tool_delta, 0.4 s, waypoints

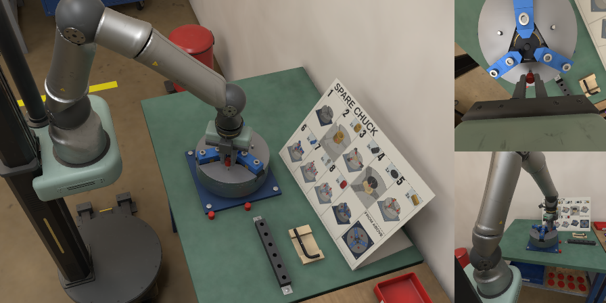R 17 995 778, 0 100 0, 98 0 -22, 17. Base. Camera 1140, 1 78 63, 100 -1 0

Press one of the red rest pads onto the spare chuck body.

R501500509500501500483 B500501500
